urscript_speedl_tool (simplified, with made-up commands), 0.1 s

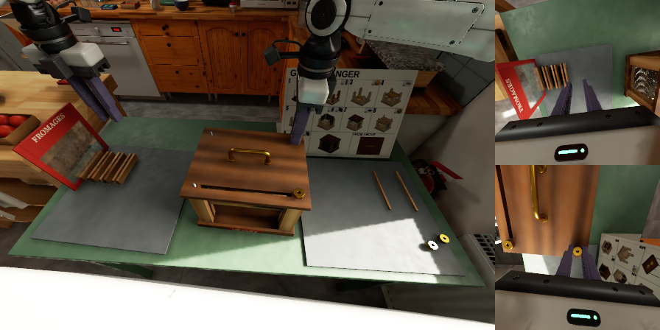R 126 335 351, 0 100 0, 16 0 99, 21. L -365 309 401, 0 100 0, 99 0 -11, 27. Base. Head 6 53. Camera 548, 0 80 61, 100 0 0

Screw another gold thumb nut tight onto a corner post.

right: speedl(in_tool([0.000, 0.000, 0.000, 0.01, 0.00, 0.04]), a=5)
right: rq_move(184)
left: speedl(in_tool([0.000, 0.000, 0.000, 0.00, 0.00, 0.00]), a=5)
left: rq_move(201)
set_base([0.000, 0.000, 0.00])
set_head([0.00, 0.00])
